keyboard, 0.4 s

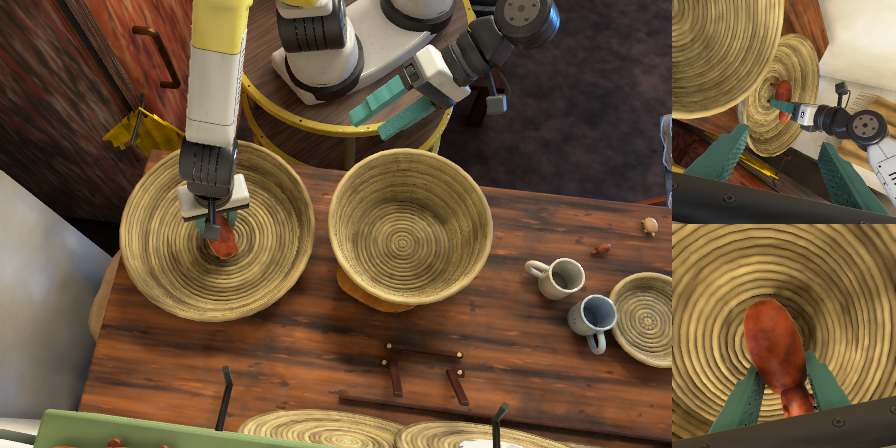R -228 974 372, -16 99 0, -94 -16 -30, 43. L 54 755 453, -76 58 -28, -55 -81 -20, 76. Camera 1022, 0 93 35, 100 0 0

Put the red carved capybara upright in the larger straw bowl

R> z33
